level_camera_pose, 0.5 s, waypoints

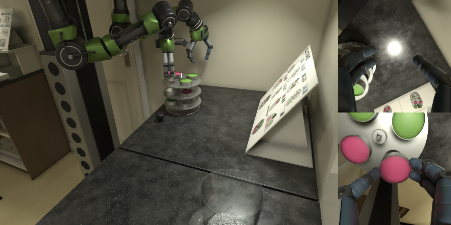R -22 303 926, 0 100 -1, 0 -1 -100, 45, tips 0 -31 145, 12 31 146, -12 31 146. L 130 308 1114, 0 100 0, 94 0 33, 60, tips 0 39 145, 12 -38 146, -12 -38 147. Base. Camera 1353, -4 48 88, 100 7 0
R495576481500600499500499400045t500500500i500500500m500500500 L533577528500600500594500533060t500500500i500500500m500500500 B500500500

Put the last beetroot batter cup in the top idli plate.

R495578482500600500500500400030t500513497i500489498m500489498 L533577528500600500594500533061t500499500m500499500
